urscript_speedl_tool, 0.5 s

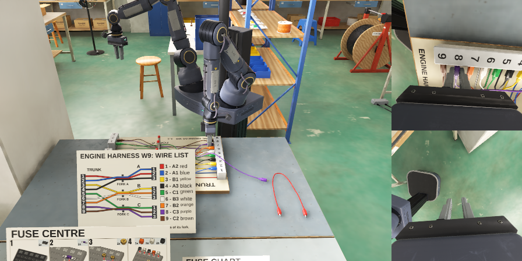R -448 547 1718, 0 100 -1, -87 0 49, 23. L 66 828 1228, -1 100 0, 1 0 -100, 11. Base. Camera 878, 0 52 85, 100 0 0

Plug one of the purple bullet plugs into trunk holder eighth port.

speedl(in_tool([0.000, 0.001, 0.000, 0.00, 0.00, 0.00]), a=5) # right
rq_move(201) # right
speedl(in_tool([0.021, -0.001, 0.000, 0.00, 0.00, 0.00]), a=5) # left
rq_move(254) # left
set_base([0.000, 0.000, 0.000])
